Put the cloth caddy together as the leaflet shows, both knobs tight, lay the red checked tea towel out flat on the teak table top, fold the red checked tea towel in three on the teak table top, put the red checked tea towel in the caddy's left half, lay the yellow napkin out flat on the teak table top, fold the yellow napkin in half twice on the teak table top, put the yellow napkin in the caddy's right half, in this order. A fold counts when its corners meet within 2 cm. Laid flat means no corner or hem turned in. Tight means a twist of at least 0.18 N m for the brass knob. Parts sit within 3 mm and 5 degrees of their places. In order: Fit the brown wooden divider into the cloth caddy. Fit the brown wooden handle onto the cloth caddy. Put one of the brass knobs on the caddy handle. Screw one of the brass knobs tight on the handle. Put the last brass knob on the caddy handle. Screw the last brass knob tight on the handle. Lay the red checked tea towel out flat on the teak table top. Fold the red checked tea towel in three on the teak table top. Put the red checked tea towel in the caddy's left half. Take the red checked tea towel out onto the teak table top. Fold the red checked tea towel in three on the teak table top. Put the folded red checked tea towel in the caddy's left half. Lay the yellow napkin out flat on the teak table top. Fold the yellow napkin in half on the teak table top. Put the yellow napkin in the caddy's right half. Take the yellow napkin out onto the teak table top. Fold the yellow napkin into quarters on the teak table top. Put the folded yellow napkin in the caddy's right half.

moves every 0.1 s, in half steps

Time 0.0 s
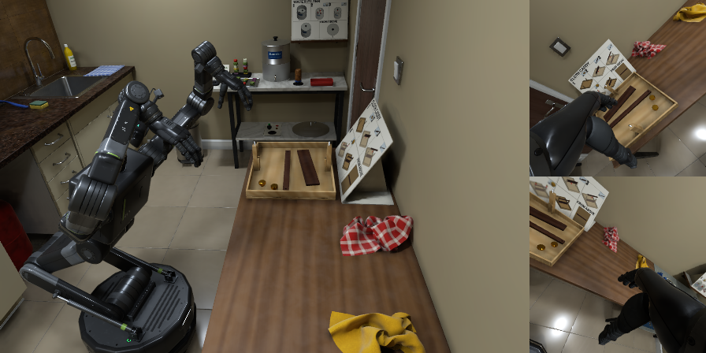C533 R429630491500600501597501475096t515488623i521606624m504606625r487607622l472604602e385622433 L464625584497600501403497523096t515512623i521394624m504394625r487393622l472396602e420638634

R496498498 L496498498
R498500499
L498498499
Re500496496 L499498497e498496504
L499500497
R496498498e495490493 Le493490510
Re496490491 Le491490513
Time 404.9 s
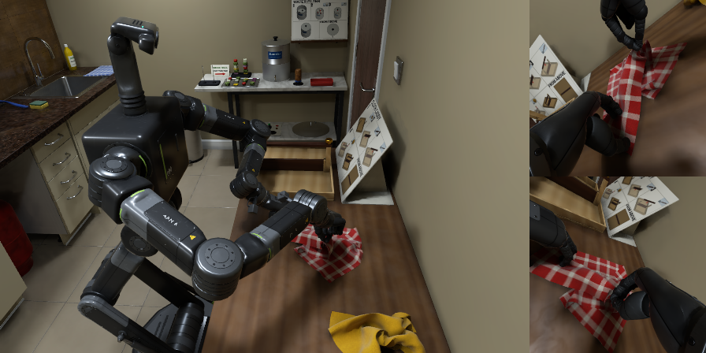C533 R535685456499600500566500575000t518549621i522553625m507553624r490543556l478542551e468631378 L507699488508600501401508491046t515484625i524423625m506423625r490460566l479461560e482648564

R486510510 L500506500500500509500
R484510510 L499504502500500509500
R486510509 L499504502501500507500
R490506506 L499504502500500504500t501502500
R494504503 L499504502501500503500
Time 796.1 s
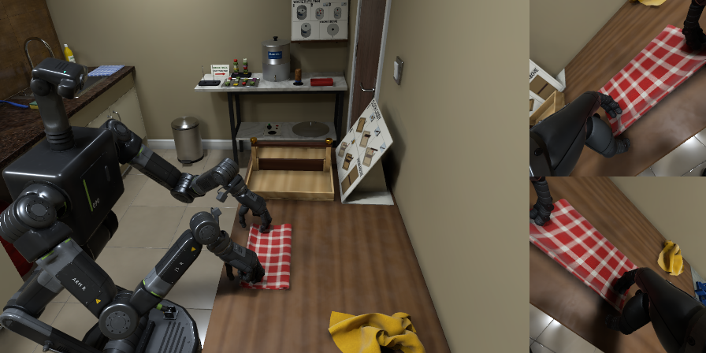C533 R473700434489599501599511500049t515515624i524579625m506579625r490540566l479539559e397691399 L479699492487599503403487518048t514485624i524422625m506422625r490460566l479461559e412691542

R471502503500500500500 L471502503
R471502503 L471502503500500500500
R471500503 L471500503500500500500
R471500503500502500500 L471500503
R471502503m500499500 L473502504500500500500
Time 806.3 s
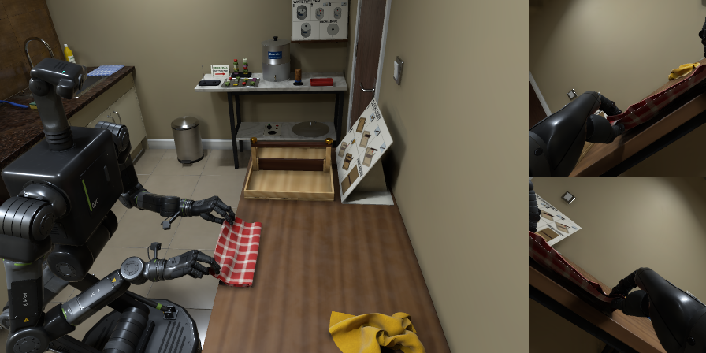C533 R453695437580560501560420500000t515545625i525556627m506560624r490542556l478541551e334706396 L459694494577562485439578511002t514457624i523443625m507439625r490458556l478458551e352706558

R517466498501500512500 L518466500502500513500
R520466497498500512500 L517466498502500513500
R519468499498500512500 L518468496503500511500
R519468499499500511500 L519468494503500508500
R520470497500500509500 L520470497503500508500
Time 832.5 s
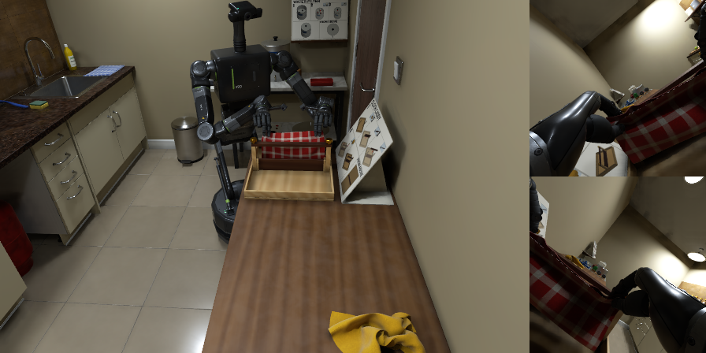C533 R492668605501567426500426433000t514545625i525556627m506560624r490543556l478542551e420688657 L548667600486569429512573568002t515457624i523443625m507439625r490457556l478458551e562690719

R491504486 L496504487
R492508485 L496506482
R494510486 L496510482
R493514487 L497512485
R493516492 L498514490
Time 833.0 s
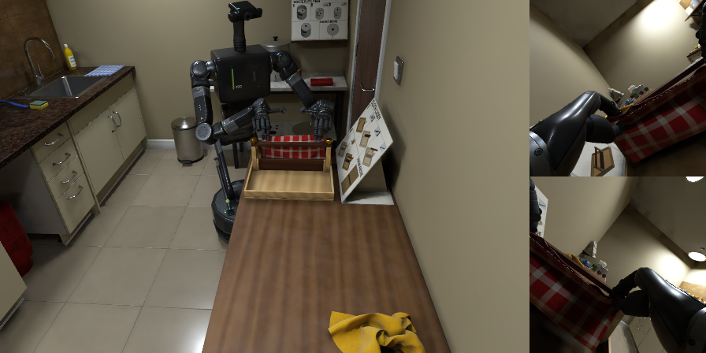C533 R491671601501567426500426433000t514545625i525556627m506559624r490543556l478542551e418689657 L548670596486569429512573568002t515457624i523443625m507439625r490457556l478458551e561690717

R496518495 L499516497
R498520499 L499520502
R497520501 L500522504501500498500
R497518505 L499520506
R497516510503500499500 L500516509503500499500
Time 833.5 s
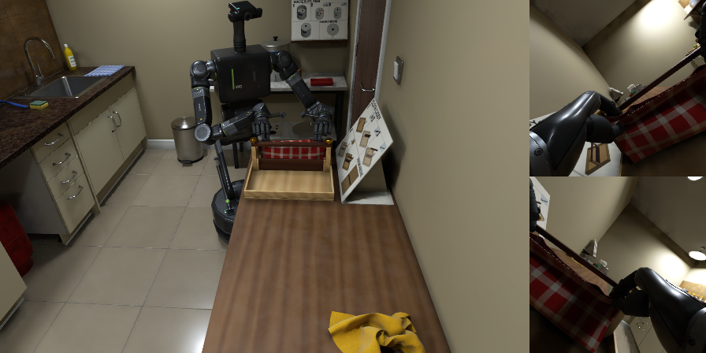C533 R491676601501567426500426433000t514545625i525556627m506559624r490543556l478542551e417690659 L548675596486569429513572568002t515457624i523442625m507439625r490457556l478458551e561690718

R498514517 L500512513
R499510524503500499500 L501508521503500499500
R500508527503500499500e503504506 L500508525503500499500
R500508527504500500500 L502508526504500500500
R500508522504500500500 L501510523505500498500
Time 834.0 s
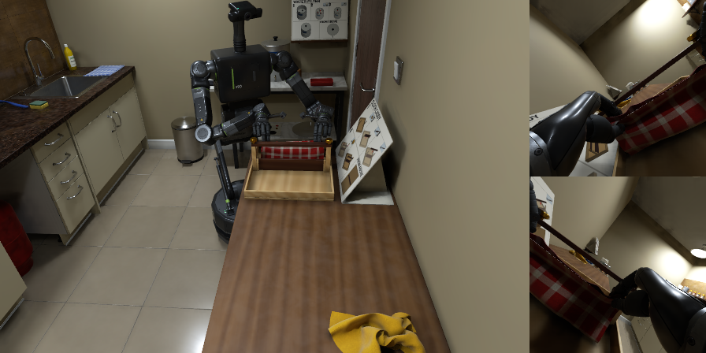C533 R491679606501569428499428431000t514545625i525556627m506559624r490543556l478542551e417692661 L548679600486571431513570570002t515457624i523442625m507439625r490457556l478458551e561692723

R500510522504500500500 L501508521505500498500
R501510521504502500500 L501508521505500498500
R501510521506502501500 L501508521505500498500e499506515
R501510521506500501500 L501510521505500498500
R500510522507500499500 L501510521505500498500
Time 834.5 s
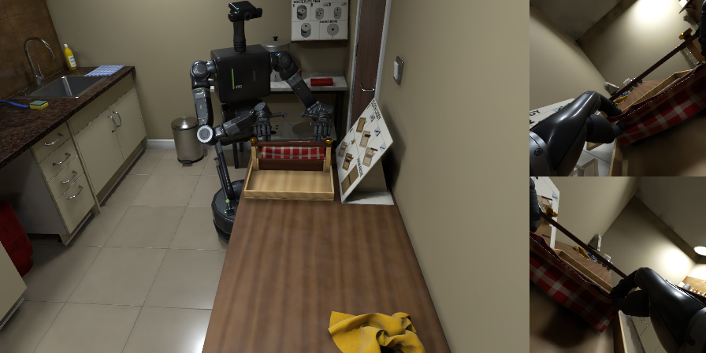C533 R492682611501573431499431427000t514545625i525556627m506559624r490543556l478542551e418694664 L549682605487574434514567573002t515457624i523443625m507439625r490457556l478458551e562693727

R498510521507500499500 L501510521505500498500
R499510520 L501510521505500498500
R500512518506500501500 L500512518507500499500
R499512520507500499500 L501512516508500497500
R500512518509500500500 L501512516508500497500
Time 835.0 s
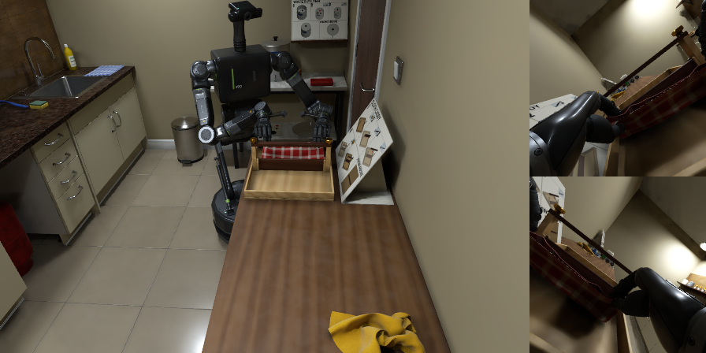C533 R492686616501576435499435424000t514545625i525556627m506559624r490543556l478542551e419696667 L550686610488578439514563577002t515457624i523443625m507439625r490457556l478458551e563693731

R498512517509500500500 L500510518508500497500
R498512517509500500500 L500512518510500498500
R498512517509500500500 L500512518510500498500
R500512518509500500500e504502505 L500512518510500498500
R500512518510500498500 L500510518508500497500
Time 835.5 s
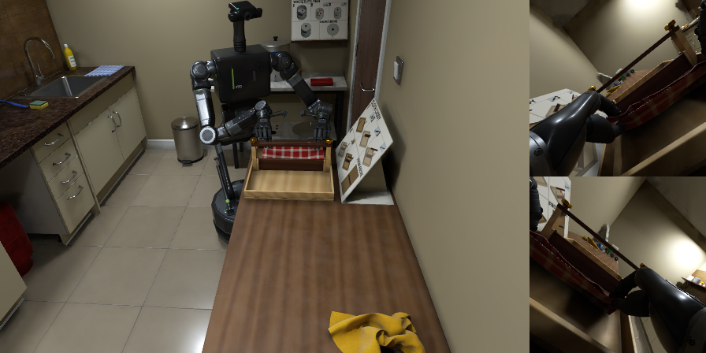C533 R493690621501581442500442419000t514545625i525556627m506559624r490543556l478542551e420697669 L550689614489583445515556581002t515457624i523443625m507439625r490457556l478458551e564693734

R500512518510500498500 L500510518508500497500
R500512518509500500500 L501508516508500497500
R500506513506500501500 L500506513507500499500
R498504508504500500500 L499504511505500498500
hold
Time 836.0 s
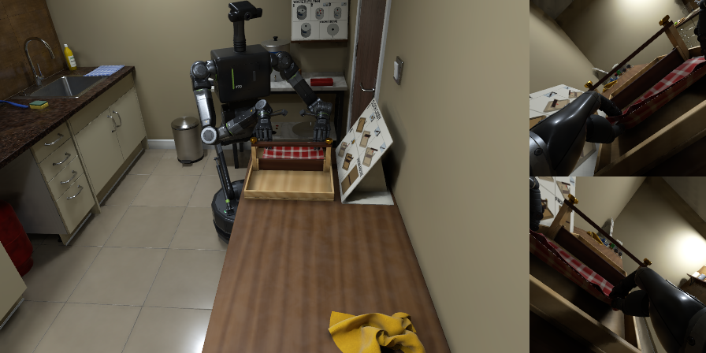C533 R493693624501585447500447415000t514545625i525556627m506559624r490543556l478542551e421698671 L551692618491586450516551585002t515457624i523443625m507439625r490457556l478458551e565693736

hold
hold
hold
R498500499t502517494i496488496r500499501 L496498498500502500500t501486494i499509497m499508497r500500501
R499502497502500501500t502508497i497492497m500495499r500498503l500499501 L496500498502502501500t501494497i500505498m499506498r500501504l501502502
R500498500506500501500t501493500i499502499m500500501r500499505l501498506 L495496502507502499500t500509500i500496500m499499500r500502508l500501505
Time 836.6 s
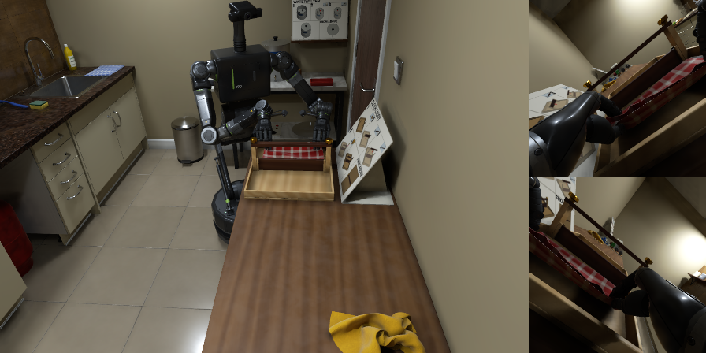C533 R493693624501585448500448415000t514544625i524556627m506559624r490542558l478541552e421698671 L550692618490587451516550585003t515459624i524443625m506440625r490458558l479460552e565692735

R501492507511500501500t501495500i499498499m500495501r500498506l501498505 L496492507510500498500t500507500i500498500m500502500r500501505l500502505
R501488512512500499500t501489499i499504499m500501501r500499504 L497486510510500498500t499512500i500492500m500496500
R502486514510500498500t501494499i500501499m500499500r500500502l500500502 L498486512508500497500t500507500i500497500m500499500r500500502l500500502
R500484513507500499500t500492499i500507499m500506500r500500502l500500502 L499484515508500497500t500508500i500493500m500493500l501500502
R499486515506500501500t500490500i500511500m500510500r500500502 L498486517508500497500t500508500i500492500m500491500r500500502
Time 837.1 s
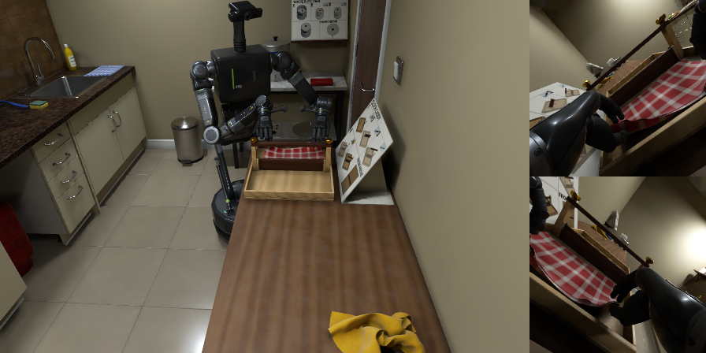C533 R494691627501589455500455411012t515533624i524560625m506560625r490541563l479539558e425698672 L550690621492590458517543589022t515472624i524435625m506435625r490459564l479461558e567690734

R499486515504500500500t500488500i500513500m500513500r500500502l500500502 L499486515505500498500r500500502l500500502
R499486515504500500500r500500502 L499486515504500500500l500500502
R499486515t500495500i500504500 L498486517504500500500
R501486516503502499500r500499501 L498486517r500501501
R501486516503500499500 L499488515503500499500
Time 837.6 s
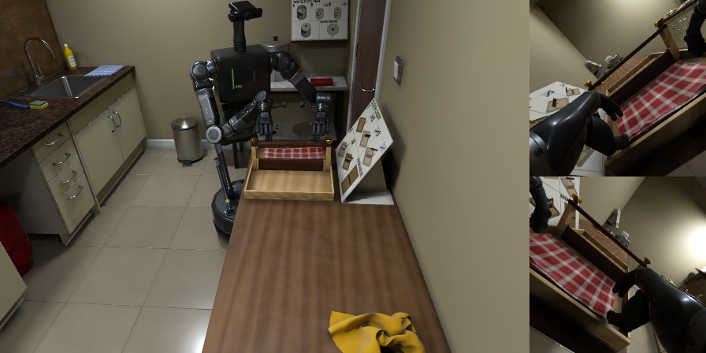C533 R494688631501591458499458409034t515522624i524571625m506572625r490540566l479539559e428698672 L550687625492592461517539590034t515477624i524429625m506429625r490460566l479461560e570689735

R502484514503500499500 L500486513503500499500
R500484513e510492489 L500484513
R500484513502500501500 L501482512
R498486512502500501500 L499484511
R499486511e514502512 L499484511
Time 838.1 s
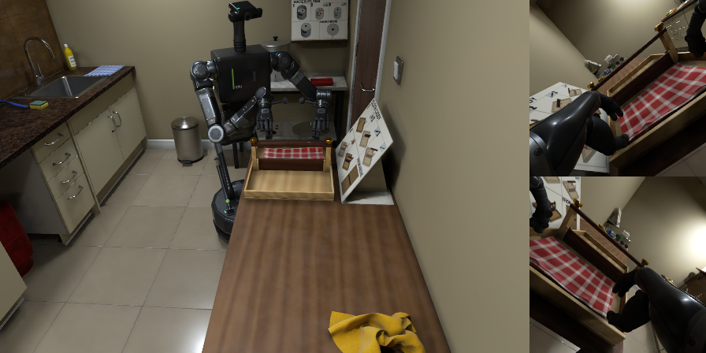C533 R495685634500591460500460409035t515522624i524571625m506572625r490540566l479539559e431696671 L551684628492592462517538591034t515477624i524429625m506429625r490460566l479461560e571687736

R499484511e517504520 L498484512
R499482511e518506521 L499482511
R499482511e519504519 L499482511
R500482509e519504519 L500482509
R501484507 L500480509
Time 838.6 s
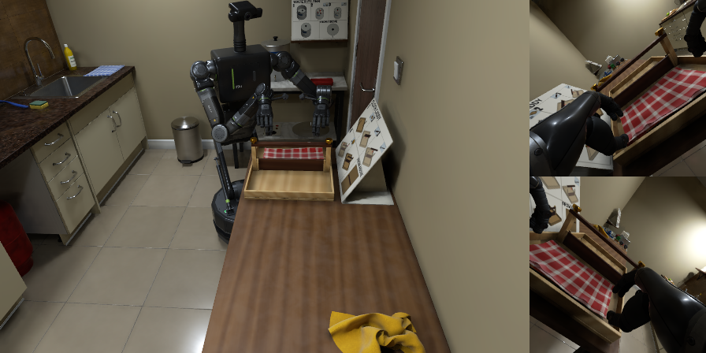C533 R495681636501592460499460408035t515522624i524571625m506572625r490540566l479539559e435697676 L551680630492592462517538591034t515477624i524429625m506429625r490460566l479461560e573686737

R499486506e516502513 L499482506
R498488504 L498486504
R498490504 L498490504
L499492502
hold
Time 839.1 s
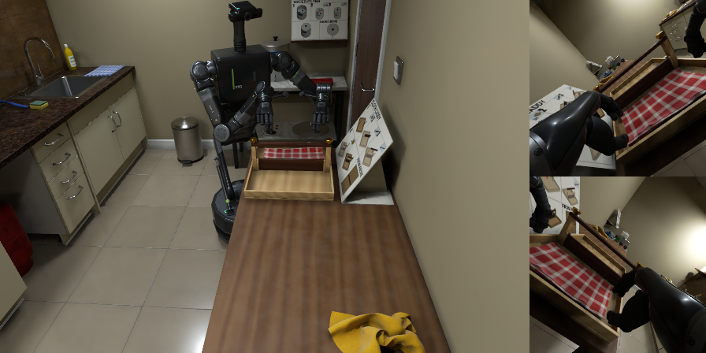C533 R495679637501591460500460409035t515522624i524571625m506572625r490540566l479539559e437697677 L551678631492592462517538591034t515477624i524429625m506429625r490460566l479461560e574685737

R498498499
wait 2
L497498501
R497496501 L497496501
R496486503e502492510 L496486503e505482503
R496470503e500472509 L496468503e511458508
R498452504498500499500e496452503 L496452503e515436510
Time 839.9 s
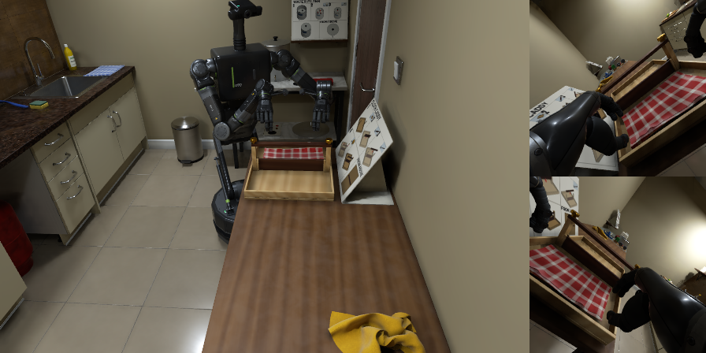C533 R495675637501591460499460409035t515522624i524571625m506572625r490540566l479539559e438695678 L551674632492592462517538591034t515477624i524429625m506429625r490460566l479461560e575681738

R496442503e497442494 L497442501e516428508
R497444501e497442492 L497444501e515430506
R498452499e497446494 L498450499e511438506
R498458499e495450497 L498458499e505444507
R498458499e494450499 L498458499e505444507
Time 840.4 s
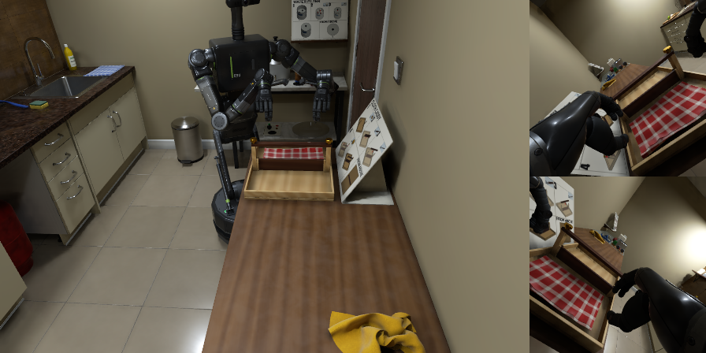C533 R495662637501591459499459409035t515522624i524571625m506572625r490540566l479539559e437681677 L551661632492592462517538591034t515477624i524429625m506429625r490460566l479461560e578665739

R497464501e491452500 L498464499e506444510
R497478501e489462503 L498476499e505452512
L497492501
R498498499502500501500
hold
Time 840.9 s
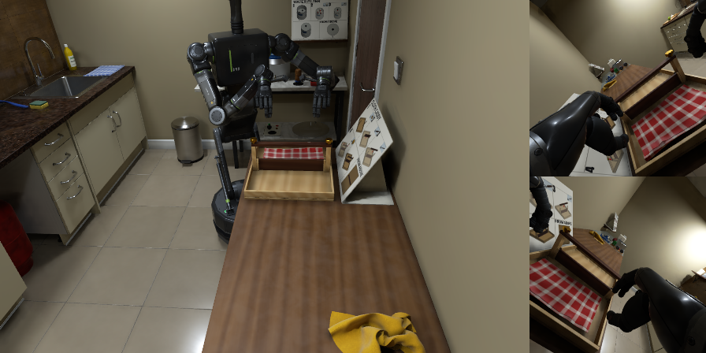C533 R495659637500591460500460409035t515522624i524571625m506572625r490540566l479539559e434674677 L551658632492592463517538591034t515477624i524429625m506429625r490460566l479461560e579656741

hold
hold
R490492493501496498500 L492492498503498499500t500501500i500499500
R484486483501494498500t500499500i500501500m500501500e483490476 L486486497503494499500m500499500
R476480472503490499500e471484460 L479480493504490500500i500499500
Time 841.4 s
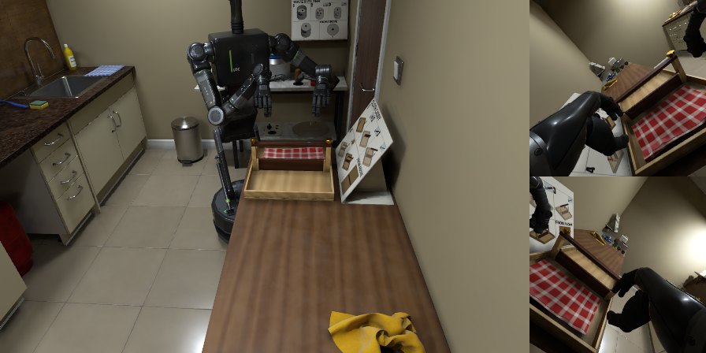C533 R494657635502592460502460408035t515522624i524572625m506572625r490540566l479539559e433674675 L550657631493593464515537592035t515478624i524428625m506428625r490460566l479461560e579657739

R470476462504486500500t500498500i500502500m500502500 L473474491505486498500t500502500i500498500m500498500
R465472455506482501500 L468470488505484498500
R461468450508482502500t500498500i500502500m500502500 L464468486507482499500t500502500i500498500m500498500
R460466447506482501500 L464466486507480499500
R462464448506480501500t500498500i500502500m500502500e466482466 L464466488507480499500t500502500i500498500m500498500
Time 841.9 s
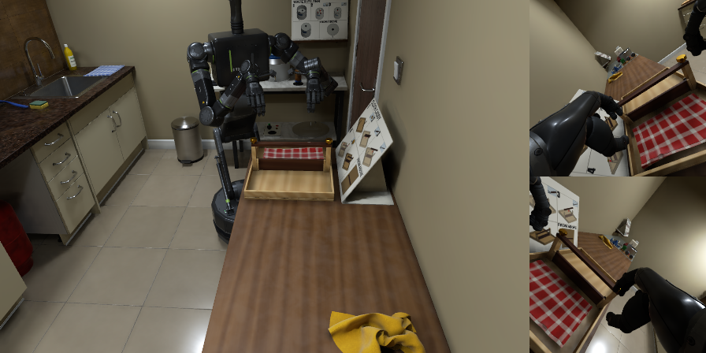C533 R486651623506594466516466407040t515520624i524574625m506574625r490540566l479539559e425670667 L543650628499595468501532595039t514480624i524426625m506426625r490460566l479461560e575657727

R461464450506480501500m500501500 L464466488507480499500
R461462450506480501500t500498500i500502500m500502500e457470457 L464466488507480499500t501502500i500498500m500498500
R462466448506482501500m500501500e442460447 L465466489507482499500m500499500
R460466447506482501500t500498500m500501500e440458451 L465468489507482499500t500502500i500499500m500499500
R462470451507482499500i500501500m500501500 L465470489507482499500
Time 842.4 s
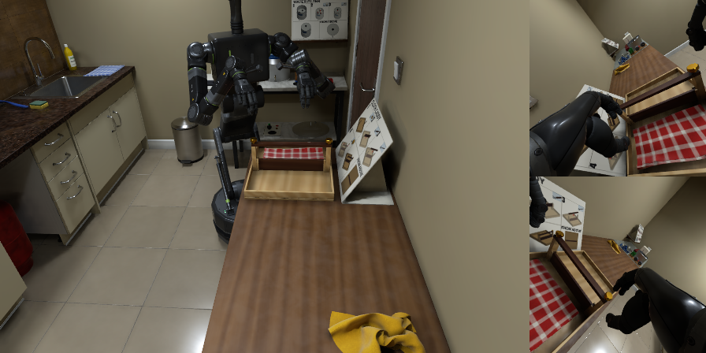C533 R477643610510596473532472410044t515517624i524576625m506576625r490540566l479539559e414662656 L535642625504597475485526596044t515482624i524424625m506424625r490460566l479461560e568654711

R469470457505484498500 L469472491507484499500i500499500m500499500
R476476467503488499500 L476476494505488498500
R482482477502490501500 L484482496503492499500
R490490488 L489488499
L497494501500498500500
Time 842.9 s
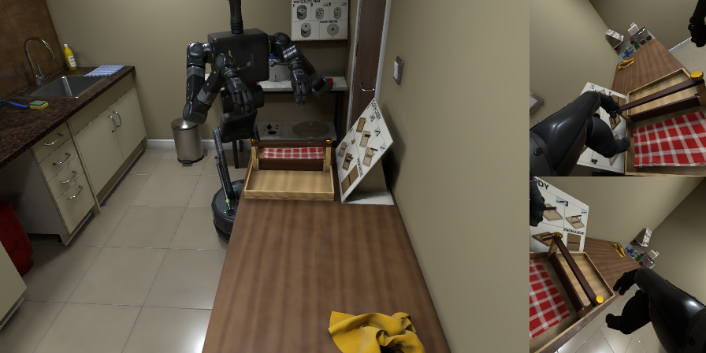C533 R472639604512597477540474412046t514517624i524577625m506577625r490540566l479539559e409658652 L530638623506597478478523595045t515483624i524423625m506423625r490460566l479461560e563650702

hold
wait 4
R501500503
hold
hold
hold
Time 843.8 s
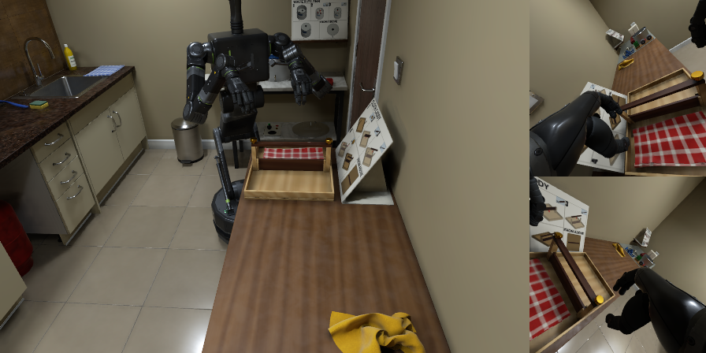C533 R473639604512597477540474412046t514517624i524577625m506577625r490540566l479539559e409658652 L531638623506597478477523595045t515483624i524423625m506423625r490460566l479461560e563650702

L499498502 B500497502
B500490507
L497498501 B501481514
B502470522
B503460529
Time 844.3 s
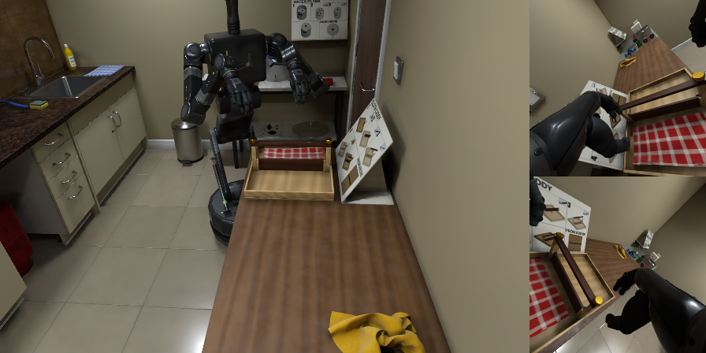C533 R472639602513597477543474414046t515517624i524577625m506577625r490540566l479539559e405658647 L529638624507597478473523594045t515483624i524423625m506423625r490460566l479461560e557650703

B503453535
B504447539
B504442543
R501498503 B505439545
B505438546
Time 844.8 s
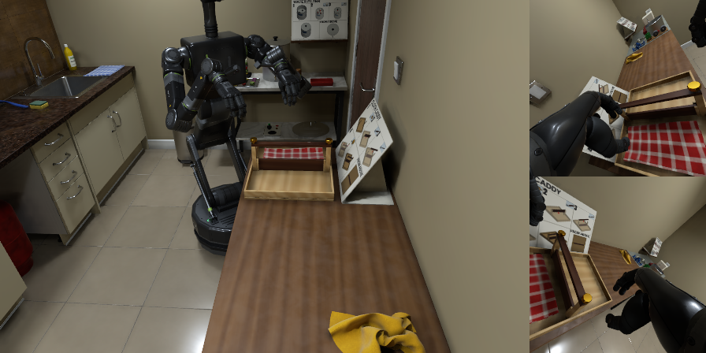C533 R464639592516597479556474421046t515517624i524577625m506577625r490540566l479539559e393658628 L518638623510597480460523589045t515483624i524423625m506423625r490460566l479461560e534650706

B505438546
R498498499 B505441544
B504445541
B503450537
B503459530
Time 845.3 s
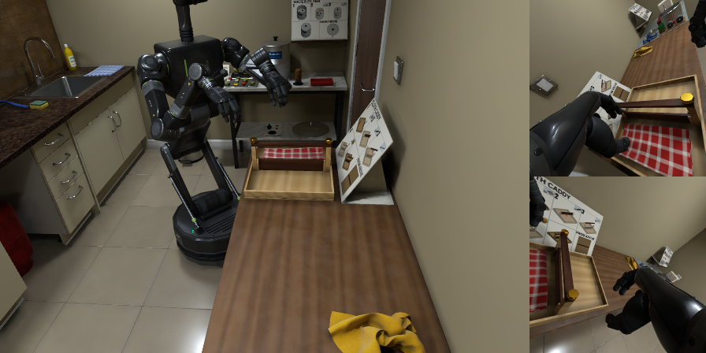C533 R459639581519597483568474431046t515517624i524577625m506577625r490540566l479539559e383658605 L506638620514597482446523581045t515483624i524423625m506423625r490460566l479461560e510650705

B502468524
B501478517
B501487509
B501494505
B502492507
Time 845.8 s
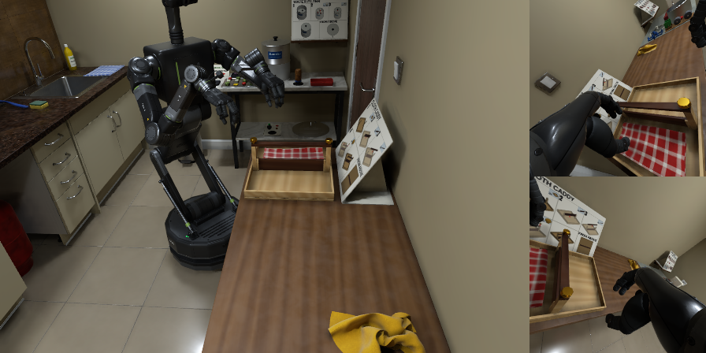C533 R458639577520597484572474435046t515517624i524577625m506577625r490540566l479539559e381658596 L503638619514597482441523578045t515483624i524423625m506423625r490460566l479461560e502650704

B504482514
B507470523
B510461531
B513453537
B515447542
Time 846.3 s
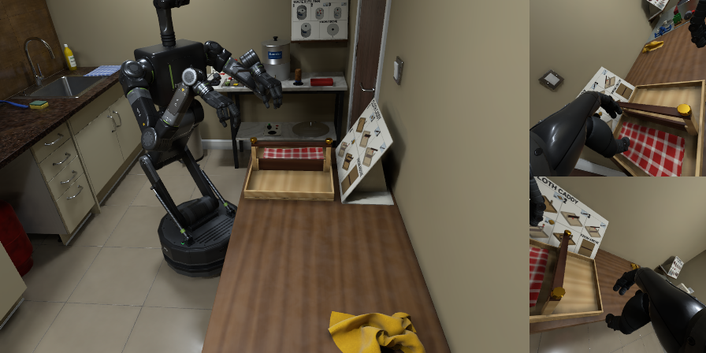C533 R459639569522596485577474442046t515517624i524577625m506577625r490540566l479539559e380658581 L500638614516597484434523572045t515483624i524423625m506423625r490460566l479461560e491650698

B516442546
B517441548
B517440548
B517441547
B516443546
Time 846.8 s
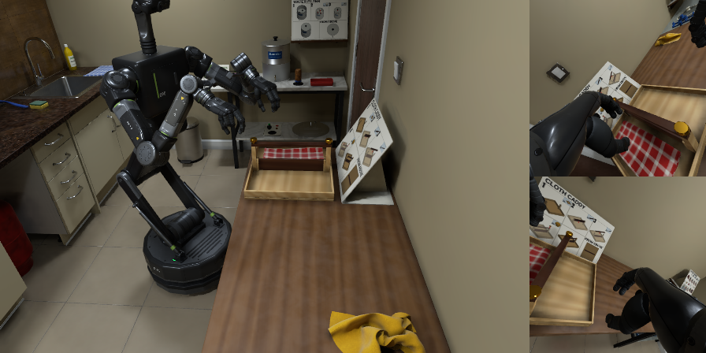C533 R465639554524597490587474457046t515517624i524577625m506577625r490540566l479539559e385658551 L497638606519597487422523559045t515483624i524423625m506423625r490460566l479461560e472650687

B514447542
B512453537
B511461531
B508472523
B505481515
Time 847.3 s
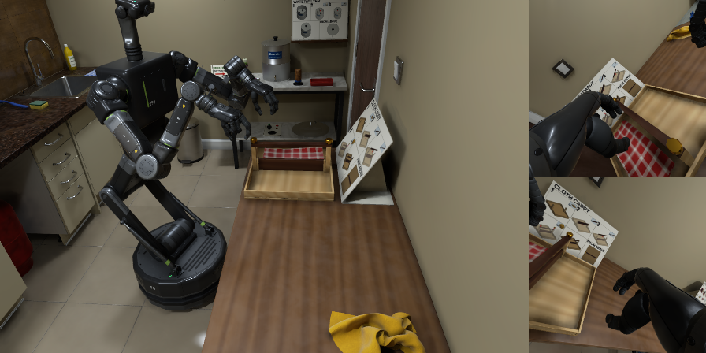C533 R470639543525597493591474469046t515517624i524577625m506577625r490540566l479539559e392658530 L495638598520597490415523548045t515483624i524423625m506423625r490460566l479461560e460650677

B502491507
B501495502
B503491501
B507482503
B510472504
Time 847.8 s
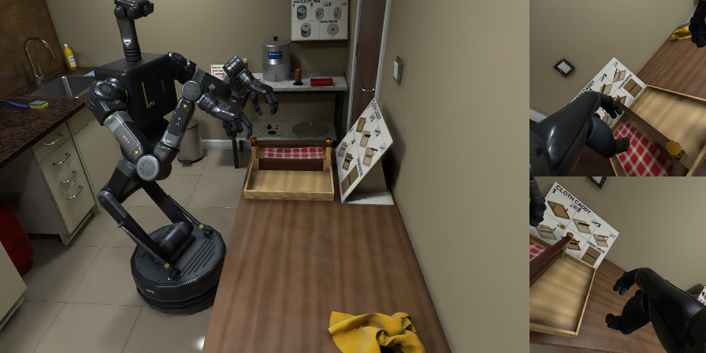C533 R471638541525596493592474471046t515517624i524577625m506577625r490540566l479539559e392658524 L495638597520597489414523546045t515483624i524423625m506423625r490460566l479461560e458650672

B513464505
B516457506
B518451508
B519446509
B521442509
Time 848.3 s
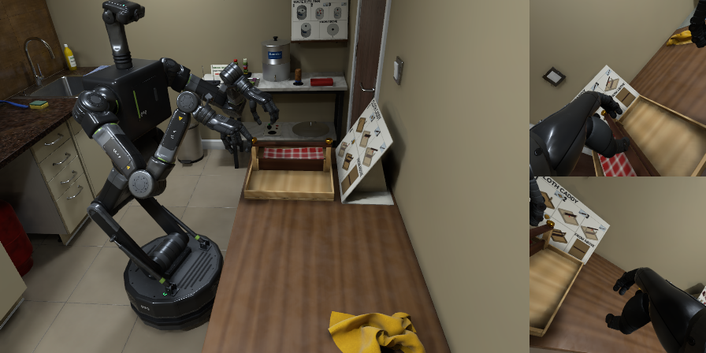C533 R471639516525597494593474473046t515517624i524577625m506577625r490540566l479539559e393658499 L494638573521597490413523544045t515483624i524423625m506423625r490460566l479461560e455650648

B523438509
B523437509
B523436510
B524435510
B523437510
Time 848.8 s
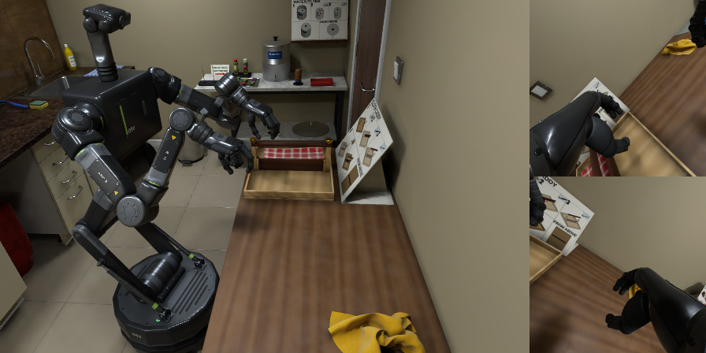C533 R473639483526597495594474477046t515517624i524577625m506577625r490540566l479539559e396658463 L494638541521597491412523541045t515483624i524423625m506423625r490460566l479461560e452650614

B522440509
B521443508
B519448508
B517454507
B514461506
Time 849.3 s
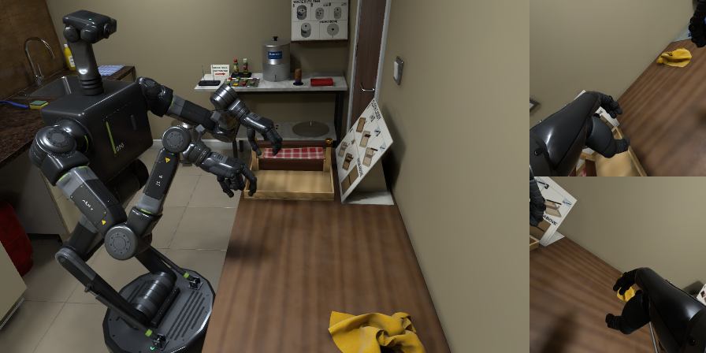C533 R476639454526597496594474479046t515517624i524577625m506577625r490540566l479539559e399658433 L494638512521597492410523538045t515483624i524423625m506423625r490460566l479461560e451650585

B511468505
B509476504
B506484502
B503493501
B503496500
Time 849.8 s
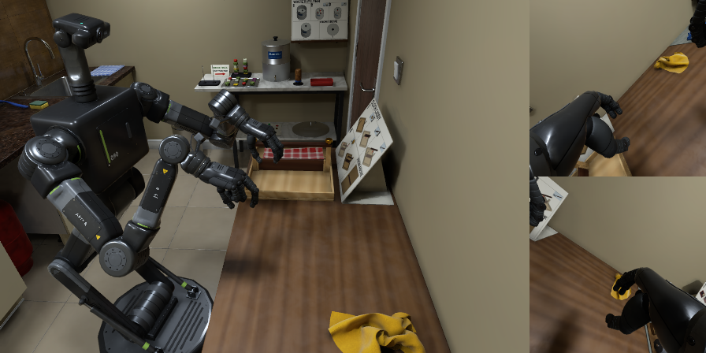C533 R477639443526597496595474481046t515517624i524577625m506577625r490540566l479539559e401658421 L495638501521597492410523537045t515483624i524423625m506423625r490460566l479461560e450650574

B509491500
B516483500
B524474500
B531467500
B537461500
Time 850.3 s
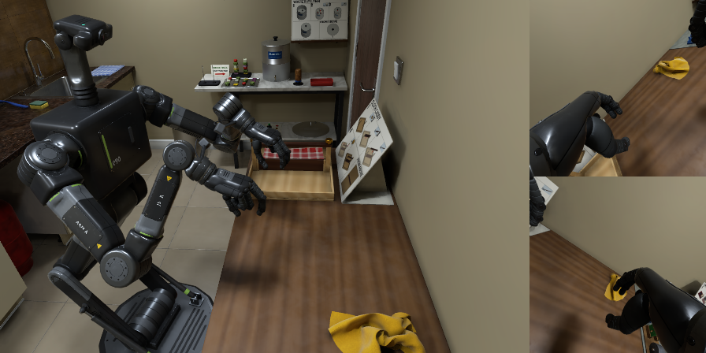C533 R483638431526596496594474481046t515517624i524577625m506577625r490540566l479539559e407658407 L501638489522597492410523537045t515483624i524423625m506423625r490460566l479461560e457650560

B540458500
B543454500
B544453500
B545452500
B544453500
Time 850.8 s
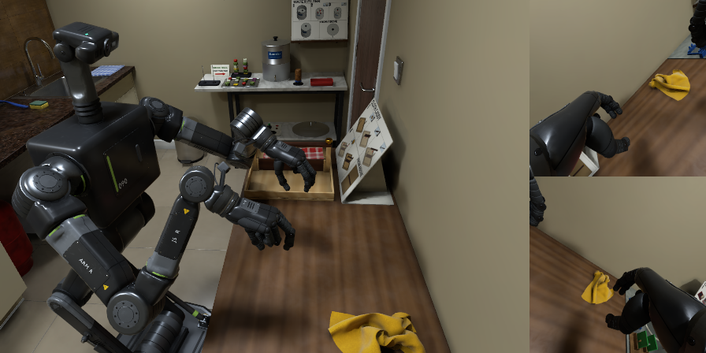C533 R499639400526597496595474481046t515517624i524577625m506577625r490540566l479539559e422658376 L517638458521597492410523537045t515483624i524423625m506423625r490460566l479461560e472650530

B541456500
B538459500
B533465500
B527471500
B521477500
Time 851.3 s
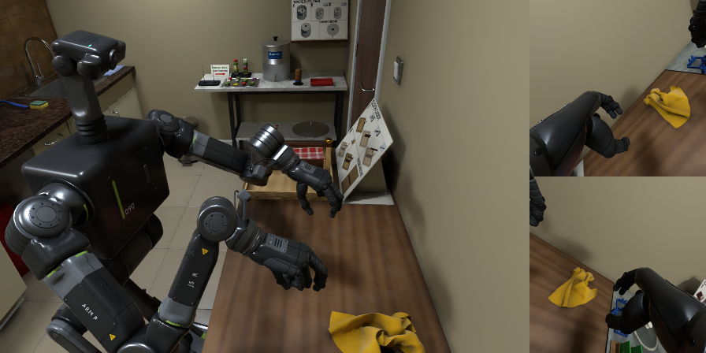C533 R511639373526597496595474481046t515517624i524577625m506577625r490540566l479539559e434658350 L529638431521597492410523537045t515483624i524423625m506423625r490460566l479461560e484650504

B514485500
hold
hold
hold
hold
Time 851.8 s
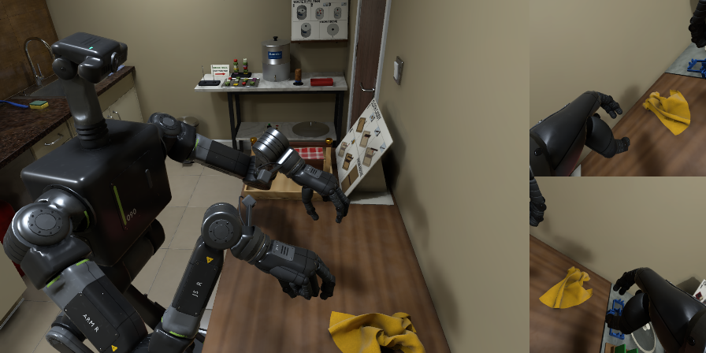C533 R513638369526596496595474481046t515517624i524577625m506577625r490540566l479539559e437658346 L531638428521597492410523537045t515483624i524423625m506423625r490460566l479461560e487650499

hold
hold
hold
hold
hold
